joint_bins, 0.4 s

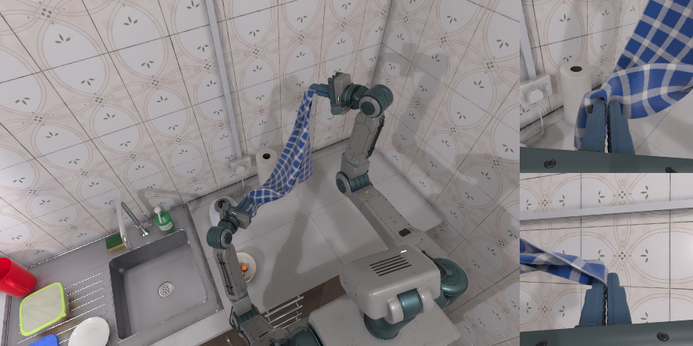R joints 86 0 98 21 -108 -88, 667 -168 1657, 91 34 -24, 23 8 97, 2. L joints 32 7 118 54 -82 -21, 637 122 1262, 63 -73 -27, -76 -65 0, 3. Torso joints 857. Camera -10 277 2236, 60 -20 -77, -41 -91 -8

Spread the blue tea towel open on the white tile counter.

139 109 112 126 134 127 0 116 114 122 123 122 107 0 128
